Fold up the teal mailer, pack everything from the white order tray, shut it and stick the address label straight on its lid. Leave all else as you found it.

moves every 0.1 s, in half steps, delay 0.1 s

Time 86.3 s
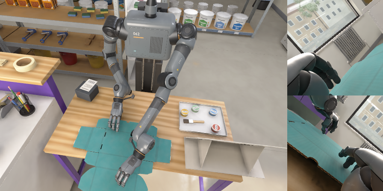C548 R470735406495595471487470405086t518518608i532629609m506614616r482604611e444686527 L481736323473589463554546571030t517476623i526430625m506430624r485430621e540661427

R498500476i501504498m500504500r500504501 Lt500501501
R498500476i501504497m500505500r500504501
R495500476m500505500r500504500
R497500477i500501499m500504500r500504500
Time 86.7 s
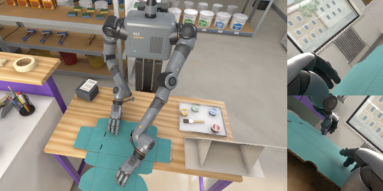C548 R469736401495595471487470405091t518518608i532633607m506620617r482609613e444688522 L481736323473589463554546571031t517477624i526430625m506430624r485430621e540661427

R498500476i501504496m500504500r500505500e494506475
R500500484m500504500
Rm500504500r500504500
R500500500m500504499r500504500 Lt500500499
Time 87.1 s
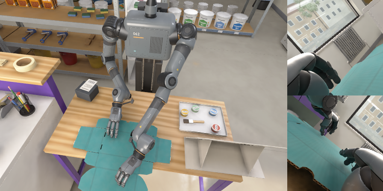C548 R469736397495596471487470405095t517518608i532633607m506625617r481615613e443689517 L481736322473589463554546571030t517477624i526430625m506430624r485430621e539661427

Rm500505499r500504500
Rm500505499r500504499
Rm500504499r500505499
Rm500504499r500505499 L500498500
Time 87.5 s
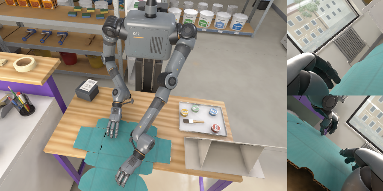C548 R469736397495595471487470405096t518518608i532634607m506632616r481620612e443689517 L481736323473589463554546571030t517477623i526430625m506430624r485430621e539661427

Rm500504498r500504499 L500488504504504498500
Rm500504498r500504498 L501476510508506495500e571540502
Rm500504498r500505498 L506470510506506494500e579524493
L503474523507508492500e584506480
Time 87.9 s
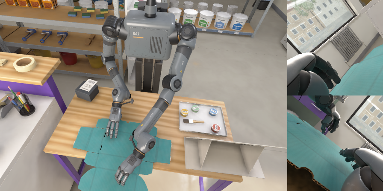C548 R469736397495595471487470405096t518518608i532634606m506636614r480626610e443689517 L481732324475591467557542570030t517477623i526430625m506430624r485430621e547666427

Rm500503499r500503499 L504478537510514492500e593492472
Rm500503499r500504498 L508482549513520489500e594474467
Rm500503499 L517488559513524487500e586460465
Rm500502499r500504498 L520492565513526487500e576448466
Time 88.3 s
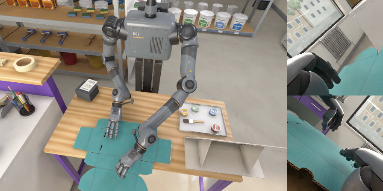C548 R469736397495595471487470405096t518518608i532634606m506641612r480631608e443689517 L483728333479595476568532566030t517477623i526430625m506430624r485430621e566665422

Rr500504498 L521494566513528487500e563442468
L519496567512528484500e551438469
L517496566512526484500e539434470
L518494564513526487500e530432473
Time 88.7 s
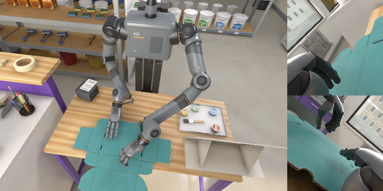C548 R469736397495595471487470405096t518518608i532634606m506642611r479636606e443689517 L487727348486598487583519553030t517477623i526430625m506430624r485430621e581654416

L518494564513526487500e520430477
L517496561511526486500e509436480
L513504549510522487500e500452484
L508512537506520490500e491468488
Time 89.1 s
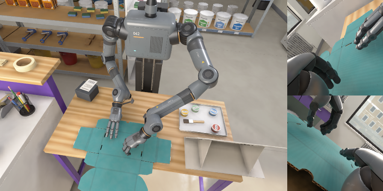C548 R469736397495595471487470405096t518518608i532634606m506642611r479636606e443688517 L492727362495600496593506537030t517477623i526430625m506430624r485430621e586641411

L503520527505518491500
L499522518504512493500
L498518508502506497500
L499514502501502498500
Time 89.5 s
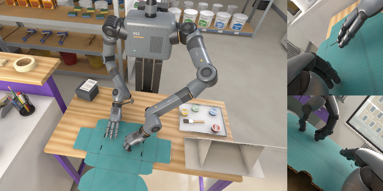C548 R469736397495595471487470405096t518518608i532634606m506642611r479636606e443688517 L493731367501600500596499527030t517477623i526430625m506430624r485430621e584637409

L500514500
L500514500
L500514500
L500514500
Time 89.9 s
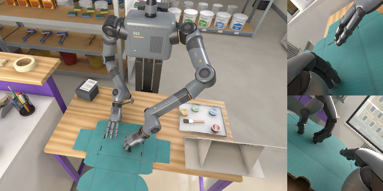C548 R469736397495595470487470405096t517518608i532634606m506642611r479636606e443688517 L493734367501600500596499527031t517477623i526431624m506430624r485430621e582638409

L500512500
Lt500498500
Lt500498501
Li500498501
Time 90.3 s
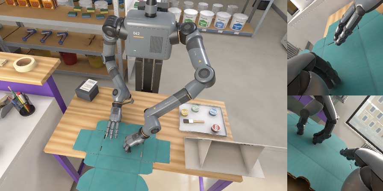C548 R469736397495595470487470406096t518517608i532634606m506642611r479636606e444688517 L493734367501600500596499527031t517478623i526431624m506430624r485430621e582638410

R501496498500502500500 L503510499t501497501
R504490500500508500500 L503512499
R507484500503514499500
R508480495504514500500 Lt501497499i500497500
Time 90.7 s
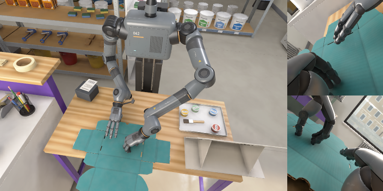C548 R469735397494595470483470406096t517517609i532634606m506642611r479636606e445689518 L493734367501600500596499527031t517478625i525432625m506430624r485430621e582638410

R508480491504512500500 L503514499
R509480489505512499500 Lt501496499i500495501
R510480487505512499500e517512480
R510480487505510499500t501503499e507510476 Lt501495499
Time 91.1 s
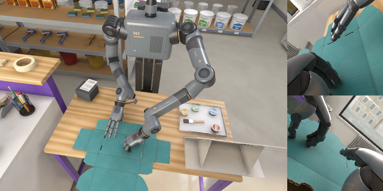C548 R470732396492596474474473407096t516516609i532635606m506642611r479636606e450690516 L493734367501600500596499527031t516478624i526431624m506430624r485430621e582638410

R508482486504510498500e501508475 Li500496501
R508482486504508498500e498504471
R506484485505508499500e497504470
R503486483506506497500e494504466 Lt500498499
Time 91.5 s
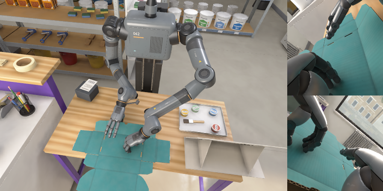C548 R472728393491597477467476409096t516516609i532635606m506642611r479636606e451692511 L493734367501600500596499527030t517475623i526429625m506430624r485430621e582639410

R502488480508504498500e492504467 Li500498500
R502486480508502498500e490502466 Lt500499500
R503488483506502497500e491502472 Lt500502500i500498500
Lt499502501
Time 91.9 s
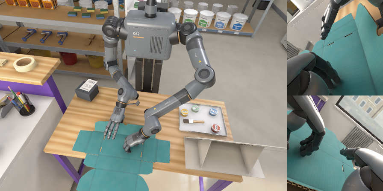C548 R472726390492598482464481409096t516515608i532635605m506642611r479636606e449692505 L493735367501600500596499527028t517474623i526429625m506430624r485430621e582639410

Lt499503501i500499501
Lt499503501
Lt499504501
Lt500504501i500499500
R500496493 Lt500504501
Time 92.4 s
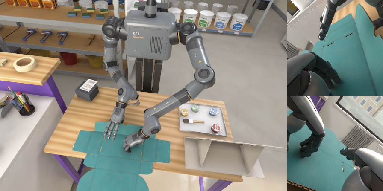C548 R472726390493598483463482409096t516515608i532635605m506642611r479636606e448692503 L493735367501600500596499527028t517475623i526430625m506430624r485430621e582639410

R497494485504500498500 Lt500505501
R496494479506500497500
R497496477508500498500i500501499e493500468
R497496477508500498500e485498463 Lt501504500
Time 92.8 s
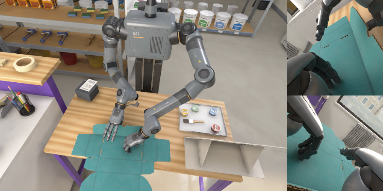C548 R471725387494599486463485408096t516516608i532635605m506642611r479636606e449693500 L493735367501600500596499527030t516476624i526429625m506430624r485430621e582639410

R496496475506500497500e485496463 L503508502500500500500
R496496475506500497500e488496465 Li500501500
R497498477508500498500e496498467
R499500478508500498500e501498470 L501508503
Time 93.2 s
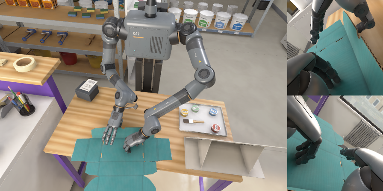C548 R470725383496600491463490408096t516516608i532635605m506642611r479636606e446692493 L493735367501600499596499527033t516479624i526429625m506430624r485430621e582639410

R500502477506500497500 Lt501500500
R497502477506500497500
R497504477506500497500 Lt502498500
R498504480
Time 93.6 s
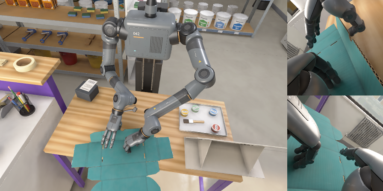C548 R470725379498600496463496407096t516516608i532635605m506642611r479636606e446691487 L493735367501600499596499527033t516479623i526431625m506430624r485430621e582639410

R501502487503500499500
Lt502498501i500499500
hold
Lt501498500
R500504500497500501500 Lt502498500
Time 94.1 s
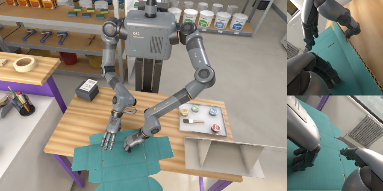C548 R470725377499600498463497407096t516516608i532635605m506642611r479636606e447691484 L493735367501600499596499527031t517478624i526430625m506430624r485430621e582639410

R500510504495496501500
R500514512492492502500 Lt502498500
R501516514491490504500 Lt502498500i500501500
R501516514490490506500
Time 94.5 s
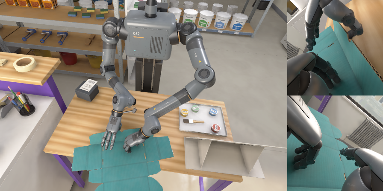C548 R470727378498600493466493406096t516516608i532635605m506642611r479636606e445691488 L493735367502600499596499527031t517477624i526429625m506430624r485430621e582639410

R502516513488490505500 Lt502497500
R501518514486488504500
R501518514484486504500
R500516512486488504500
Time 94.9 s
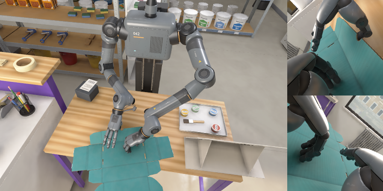C548 R470730381495599484475483405096t517517608i532635605m506642611r479636606e442691495 L493735367502600499596498527031t517477624i526430625m506430624r485430621e582639410

hold
Lt502497499
R501502498500500500500
hold
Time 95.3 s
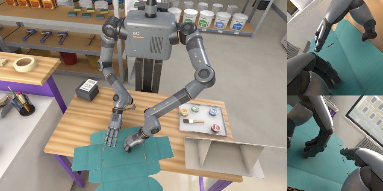C548 R470732383495597477480477405096t517518608i532635605m506642611r479636606e440691499 L493735367502600499596498527031t517477624i526430625m506430624r485430621e582639410

hold
R494494518493492500500
R493488535486482501500
R493486543483478501500
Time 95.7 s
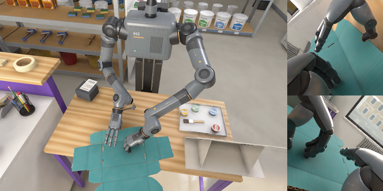C548 R470732384495597475482475405096t517518608i532635605m506642611r479636606e439690501 L493735367501600500596499527029t518476623i526431624m506430624r485430621e582639410

R491486539482478503500 Lt500499500i500499500
R486482527481480500500
R482476515482480499500
R479474508479482499500e472478532
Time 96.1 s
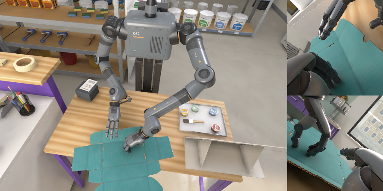C548 R468728392499592461498461408096t517518608i532635605m506642611r479636606e431686514 L493735367501600499596499527029t518475623i526431624m506430624r485430621e582639410

R477472507480482498500e482482534 Lt500500501i500499501
R477472507480482498500e499488537
R480474507480482498500
R488488505
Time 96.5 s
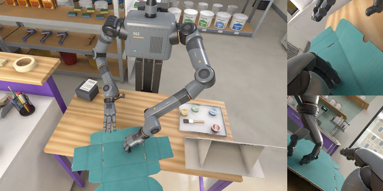C548 R463721394506585448511448415096t517518608i532635605m506642611r479636606e427682521 L493735367501600500596499527029t517475624i526431625m506430624r485430621e582639410

R496498500496498500500 Lt499501500i500498500
hold
R501500498500500500500
Li500498500
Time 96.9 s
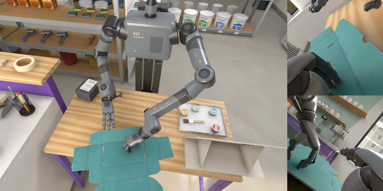C548 R462719395509582444514443419096t517518608i532635605m506642611r479636606e430682524 L493735367501600500596499527029t517475624i526430625m506430624r485430621e582639410

R498500499 Lt500502500
hold
Rt500499502i500497502m500498501
Rt500491511i499488509m500490506r501495503
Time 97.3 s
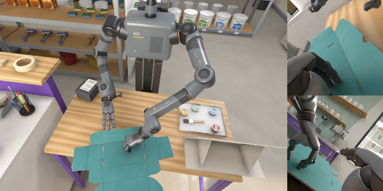C548 R462719395509582444514443419096t517518608i532635605m506642611r479636606e429681524 L493735367501600500596499527030t517476624i526430625m506430624r485430621e582639410

Rt500478515i498482513m500481510r501486509 Lt500502500
Rt500473511i498480512m500472511r502477513
Rt500478501i498484508m500478508
Rm500484504r502485507 L503508499
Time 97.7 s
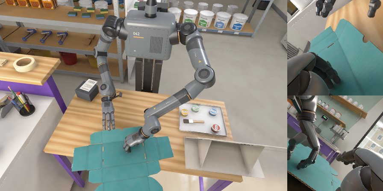C548 R462719395509582444514443419096t517498625i530616619m506623621r480623614e429681524 L493735367501600500596499527030t517476623i526430625m506430624r485430621e582639410

Rm500493501r501492503
hold
R501502498t500506502i500498501m500496500r500495500 Lt500502501
R500504496t500512502i499492502m500491500r501491500 Li500499501
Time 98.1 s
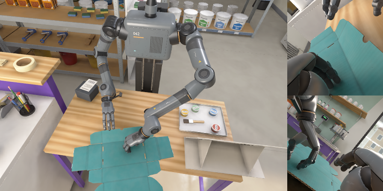C548 R462719395509582444514443419096t517488622i529606623m506607625r482608621e429681524 L493735367501600500596499527030t517476623i526430624m506430624r485430621e582639410

R500506493t500516501i499489501m500488500r501488500
R500506493t500512500i499488500m500489500r501488500
R501508494t500509499i499490499m500488500r501488500 Lt500503500
R501508494t500510500i499489500m500488500r501488500
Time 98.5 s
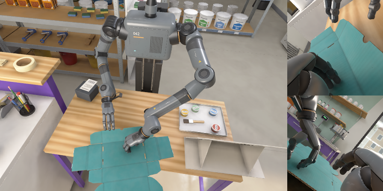C548 R462720394509582444514443419075t517503624i528594625m506596625r483595621e430682523 L493735367501600500596499527030t517476624i526430625m506430624r485430621e582639410

R501506494t500514500i499488500m500488500r501488500
R501506494t500513500i499488500m500488500r501488500 Li500498500
R500506493i499489500m500488500r501489500
R499504495t500505499i500496500m500497499r500495500
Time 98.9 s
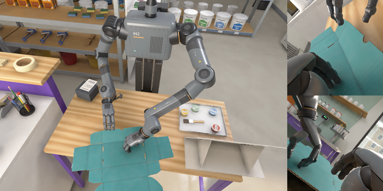C548 R462722393509582444514443419047t517517624i527580625m506581625r484580621e431683522 L493735367501600500596499527031t517477623i526430625m506430624r485430621e582639410

Rt500498500i500499500m500498500
Rt500499500i500498500m500499500r500498500
Rt501510498i499491498m500494499
Rt500502500i500497500m500498500 Lt500501501
